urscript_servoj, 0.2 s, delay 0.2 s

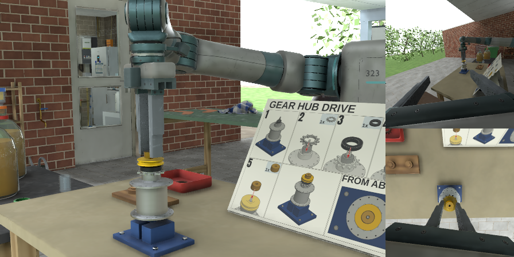R joints 101 40 -90 70 -84 100 -125, 719 -352 186, 0 0 -100, 42 91 0, 36. L joints 43 42 8 87 -67 88 -42, 652 356 302, 35 -93 -10, -93 -35 4, 128. Torso joints 605. Base. Camera 1398 176 333, -84 -53 -12, -53 85 -1
servoj([1.7654, 0.7026, -1.5685, 1.2219, -1.4746, 1.7381, -2.1773]) # right
rq_move(183) # right
servoj([0.7514, 0.7295, 0.1346, 1.5161, -1.1688, 1.5288, -0.7360]) # left
rq_move(0) # left
set_torso([0.605])
set_base([0.000, 0.000, 0.0000])

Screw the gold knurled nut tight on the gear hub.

servoj([1.7795, 0.7001, -1.5939, 1.2171, -1.4596, 1.7284, -2.5562]) # right
servoj([0.7538, 0.7300, 0.1338, 1.5161, -1.1687, 1.5288, -0.7340]) # left
set_torso([0.604])
set_base([0.000, 0.000, -0.0002])
